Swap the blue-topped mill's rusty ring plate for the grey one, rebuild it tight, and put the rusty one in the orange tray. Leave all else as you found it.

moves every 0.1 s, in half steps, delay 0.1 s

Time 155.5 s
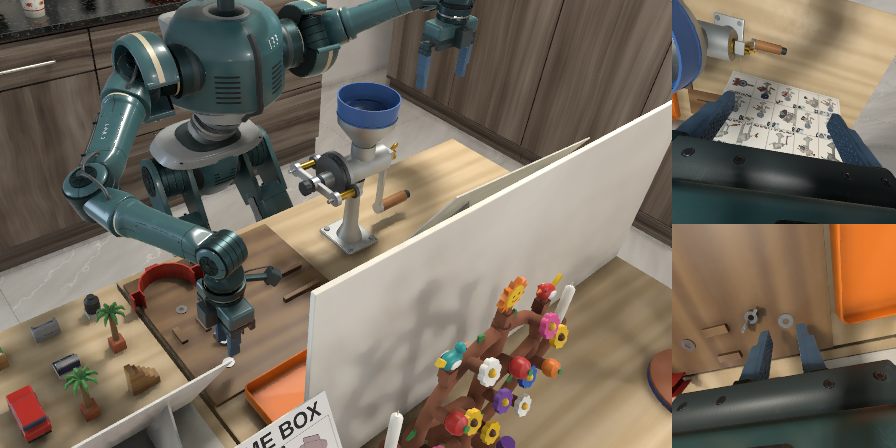C538 R469712425500600501563501423030e407662466 L565636546501600500576499565110e566610616

hold
hold
R501502502
hold
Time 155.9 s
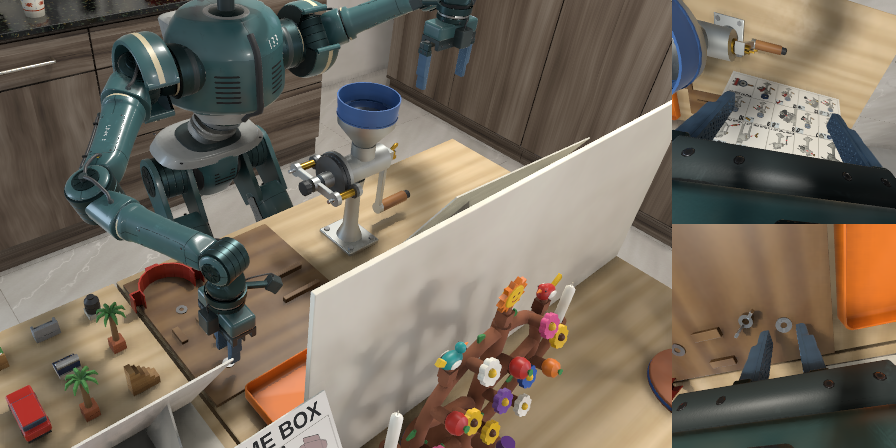C538 R470715425500600500564500423030e407664467 L565636546501600500576499565110e566610616

R500510500
R500524500
R500532500
R500530500
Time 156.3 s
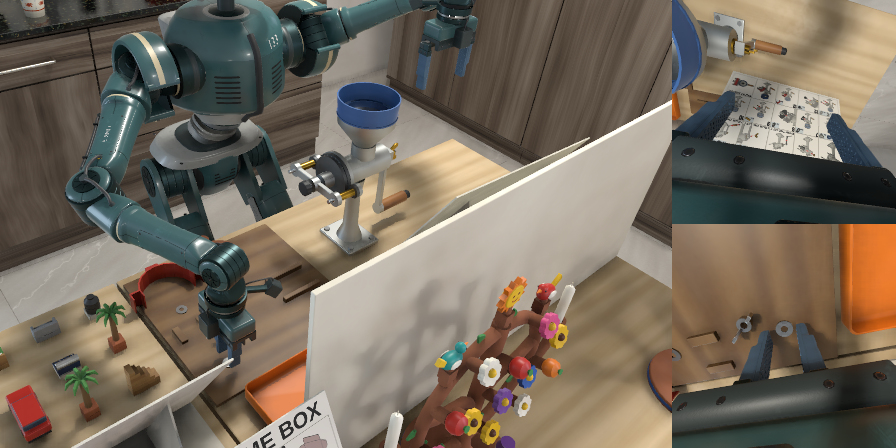C538 R470719425500600500564500423030e407665467 L565636546501600500576499565110e566610616

R500520500
R500510500
R500504500
hold
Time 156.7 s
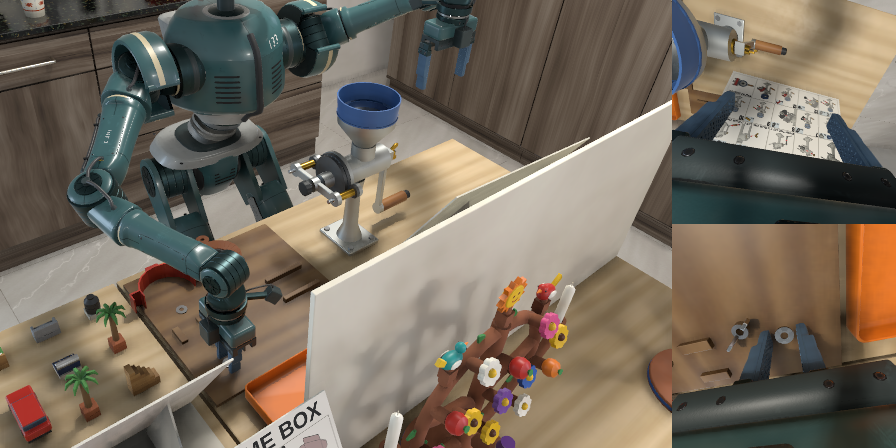C538 R470722425500600500564500423030e407667467 L565636546501600500576499565110e566610616

R500504500500500500495
hold
hold
R498504501501500502495
hold
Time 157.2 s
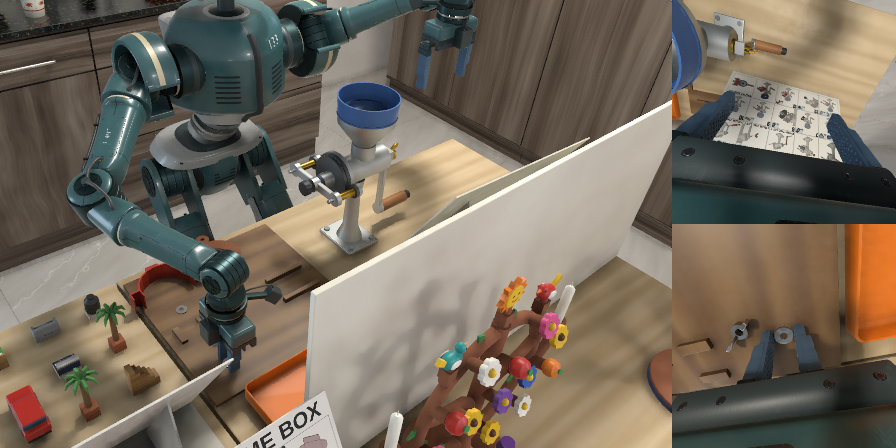C538 R470722425500600500564499423025e407667467 L565636546501600500576499565110e566610616

R498504501500500500495
hold
hold
R498502501
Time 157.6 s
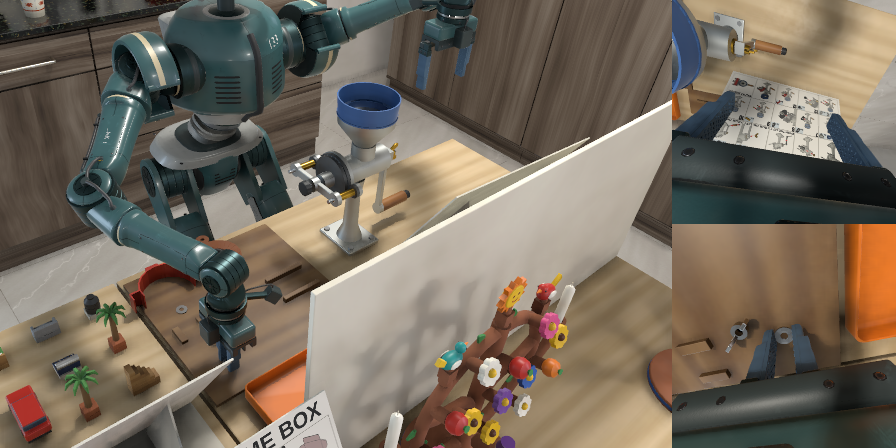C538 R470722425501600499564499423020e407667467 L565636546501600500576499565110e566610616

R498486501
R498460501
R507424508505500494500
R515400522513500488500
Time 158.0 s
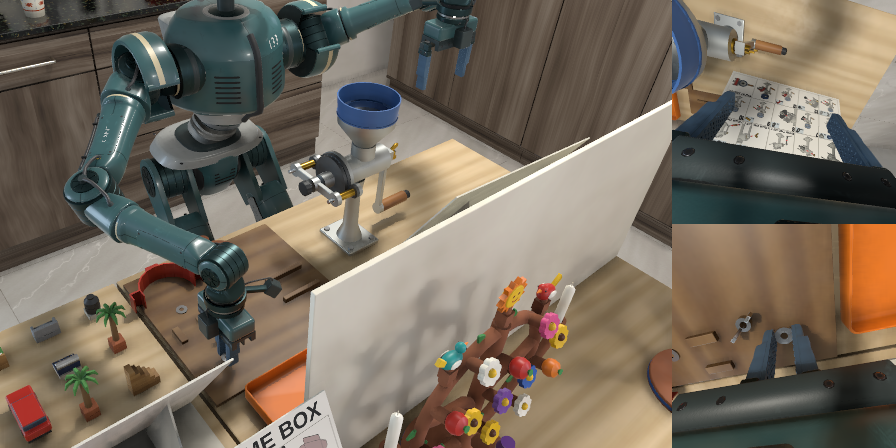C538 R470716425501600500564499423020e406665467 L565636546501600500576499565110e566610616

R533406551526500471500
R552430586541500451500
R562450604550500440500
R566450609555500435500
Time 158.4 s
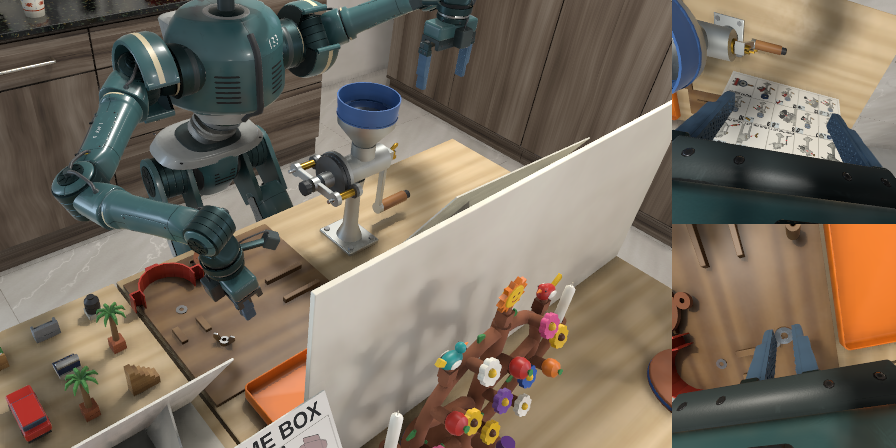C538 R478698439527594522564499423020e402662466 L565636546501600500576499565110e566610616

R564450610557500434500
R563448608557500434500
R561446607555500435500
R560444605555500435500
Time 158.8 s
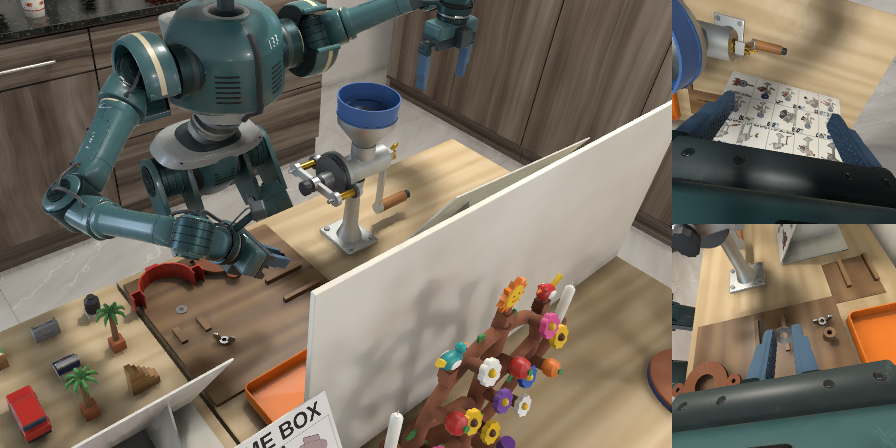C538 R492686462565554554564500423020e394673471 L565636546501600500576499565110e566610616

R558448597550500440500
R557456589543500449500
R553470569528500468500
R543488545512500486500
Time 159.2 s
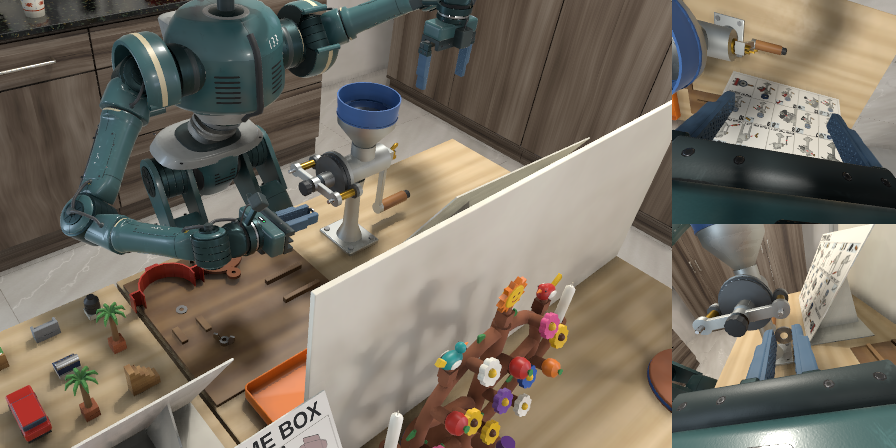C538 R505676483576505564564500424020e396689480 L565636546501600500576499565110e566610616

R527498525
hold
hold
hold
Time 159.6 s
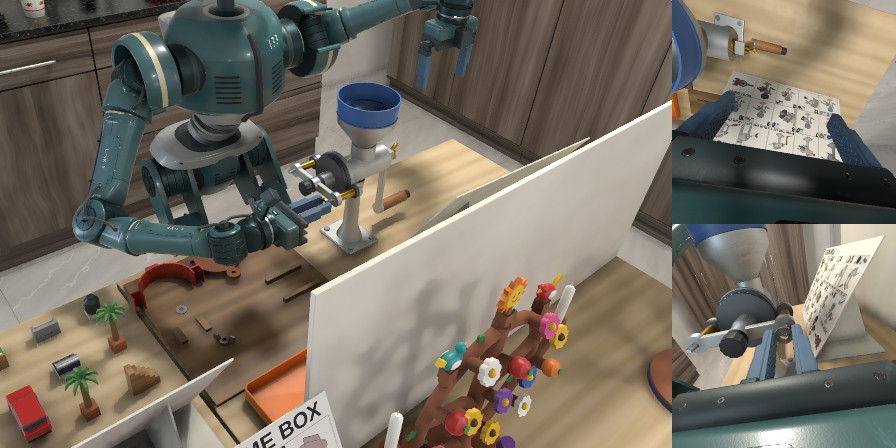C538 R509675487576500564564500424020e400693482 L565636546501600500576499565110e566610616

hold
R503500501
R505500503
R506500505502500499500
R505500503
R503500503
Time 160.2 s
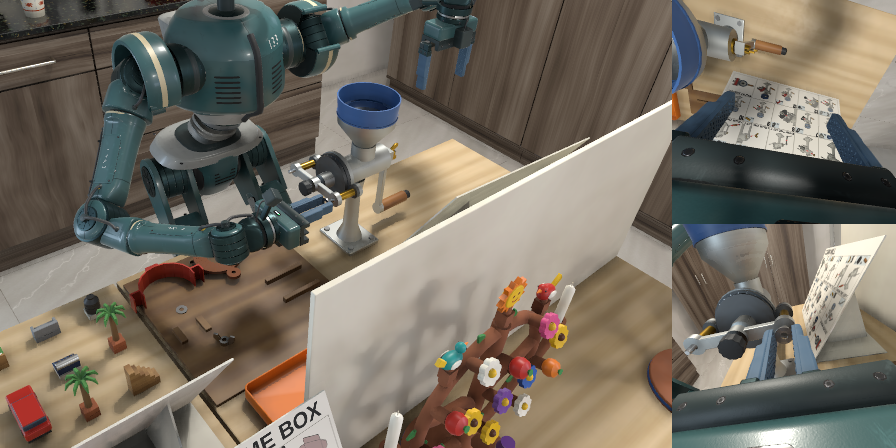C538 R510675488576500564564500424020e400693482 L565636546501600500576499565110e566610616

R503500503
R503500503
R505500503
R506500505
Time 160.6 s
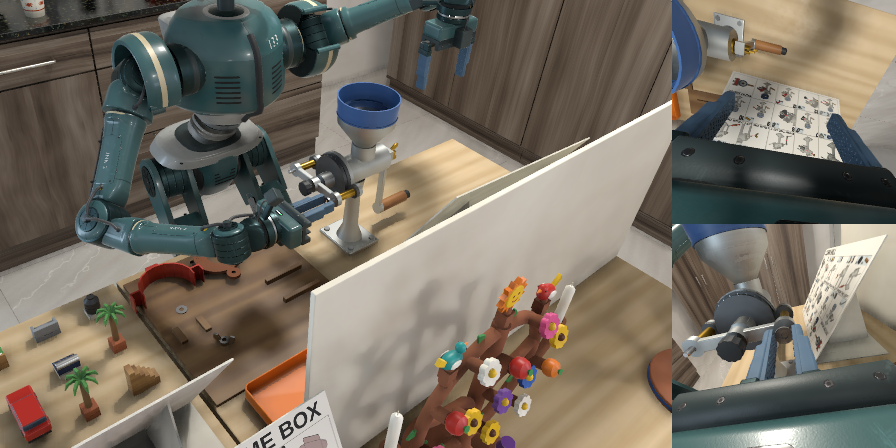C538 R511675489576500564564500424020e401694482 L565636546501600500576499565110e566610616

R506500506
R509500508
R509500508
R509500508
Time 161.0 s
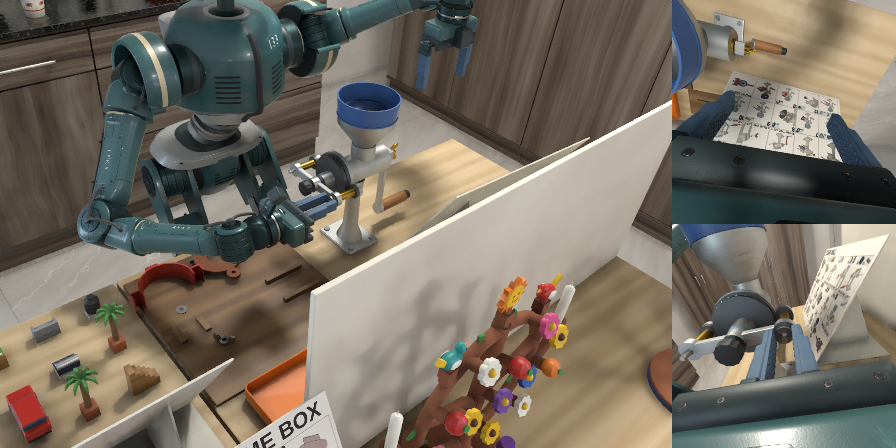C538 R512675490576500564564500424020e402694482 L565636546501600500576499565110e566610616

R508500506
R506500505
R500500500
hold
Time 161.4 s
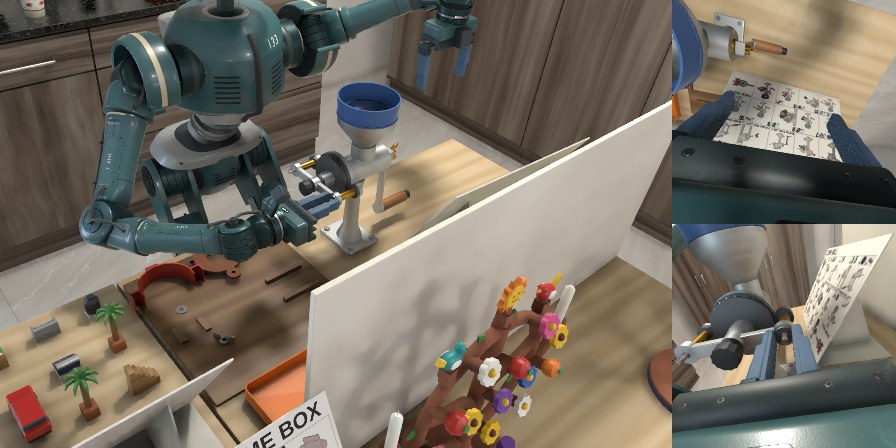C538 R513675491576500565565500424020e403694483 L565636546501600500576499565110e566610616

hold
hold
hold
hold
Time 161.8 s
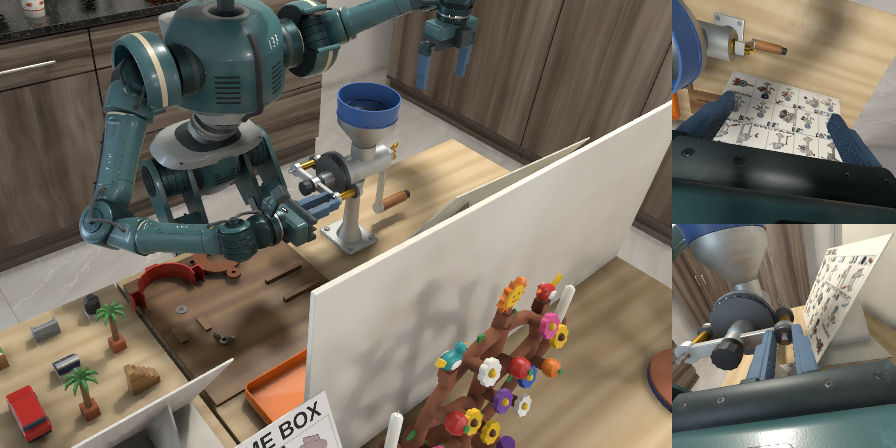C538 R513675491576500565565500424020e403694483 L565636546501600500576499565110e566610616

hold
hold
hold
R502500499500502500514
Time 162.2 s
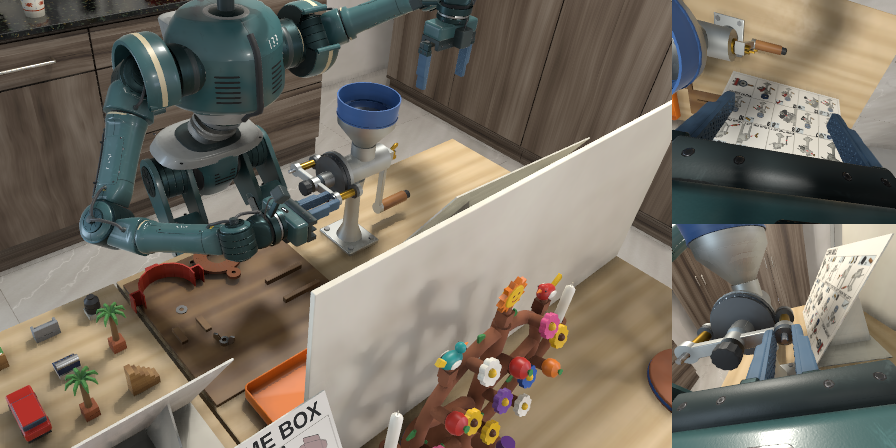C538 R513675491576500565565500424020e403694483 L565636546501600500576499565110e566610616

R502500499500502500509
hold
hold
R489500493
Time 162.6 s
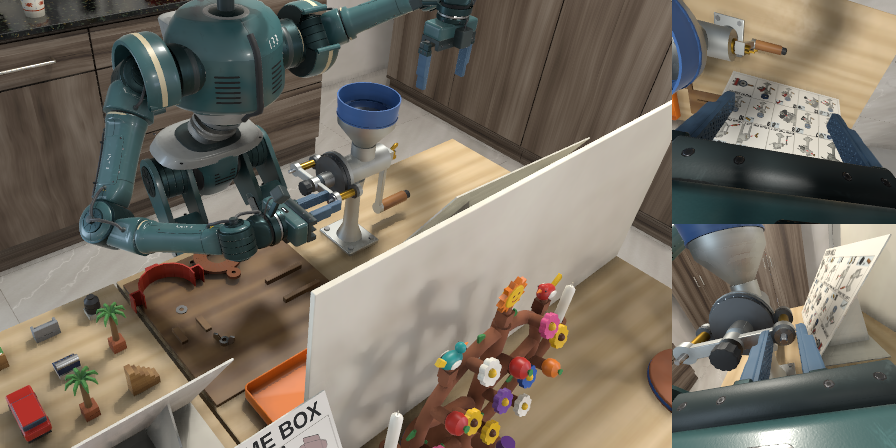C538 R513675490577500564564500423029e403694483 L565636546501600500576499565110e566610616

R473500479
R448506462495500506500
R426518450486498517500
R410532446472498532500
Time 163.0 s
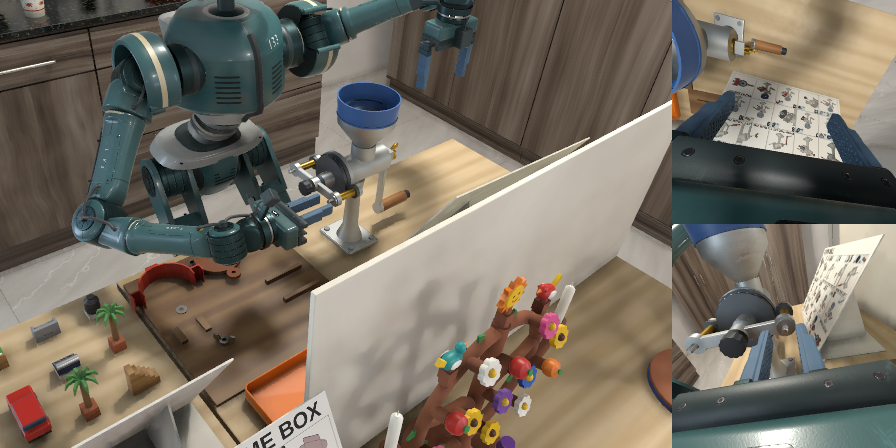C538 R507676486577502564564500423029e398693482 L565636546501600500576499565110e566610616

R403546451459500549500
R396556455450500560500
R394560456448500562500
R393558452449500564500
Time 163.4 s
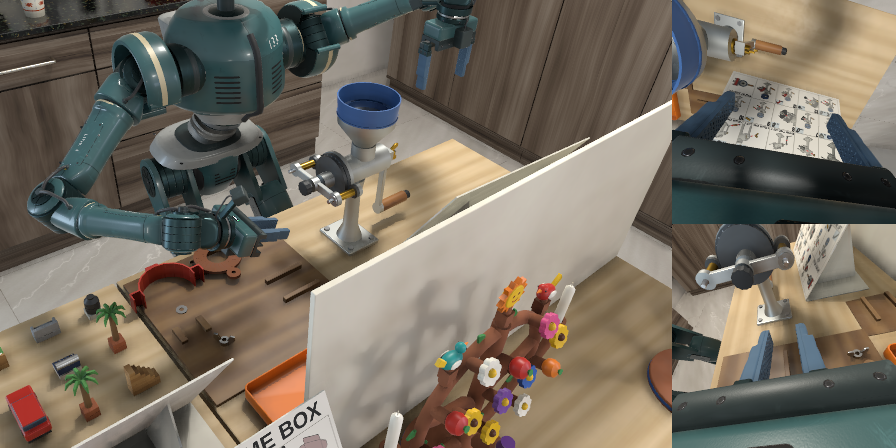C538 R486685475569544557564500423029e382677477 L565636546501600500576499565110e566610616

R390554450449500564500
R390550450448498562500
R388548451446498563500
R397554452451500559500
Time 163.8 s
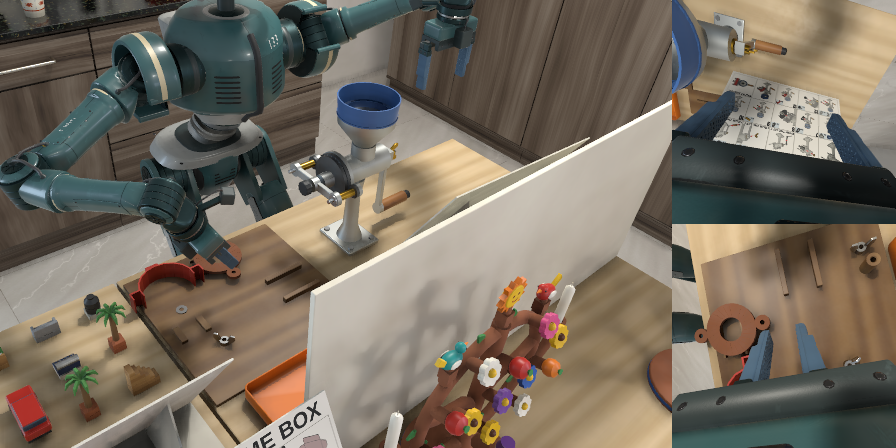C538 R462697464537588530564500423029e373664475 L565636546501600500576499565110e566610616

R414568460459500549500
R444570474473498534500
R474558489488498516500
R494538500
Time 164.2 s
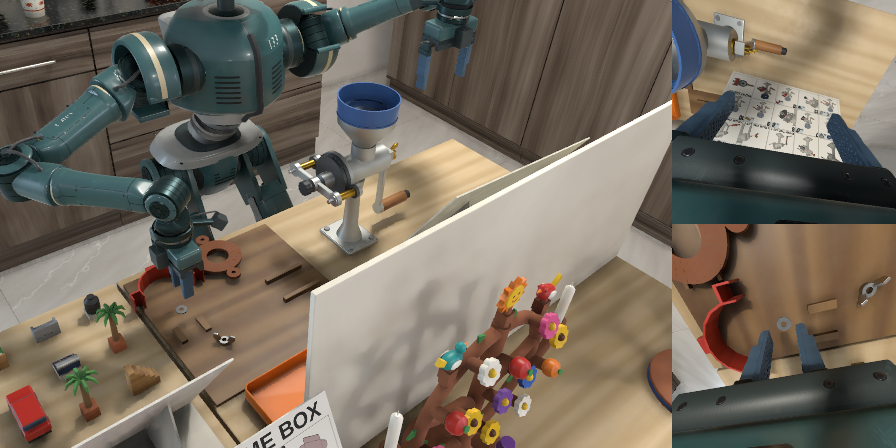C538 R443711456502600502564500423029e370662477 L565636546501600500576499565110e566610616

R501516502
hold
hold
hold
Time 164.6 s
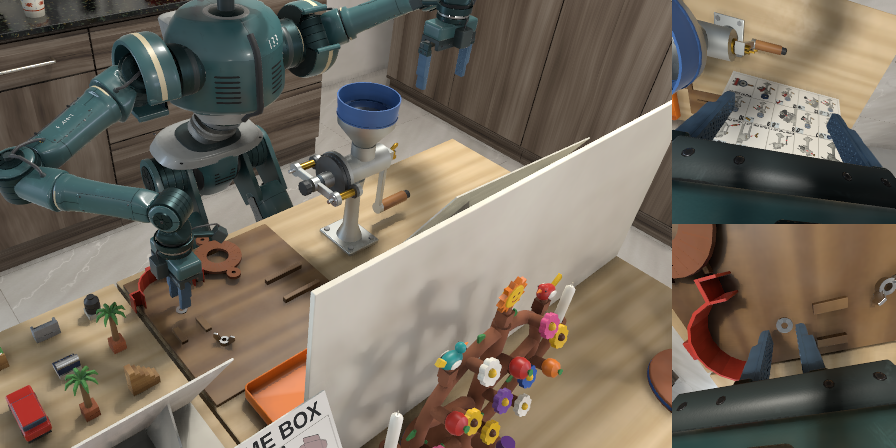C538 R442716456500600500564500423029e370663477 L565636546501600500576499565110e566610616

hold
hold
R502514499
R502528499
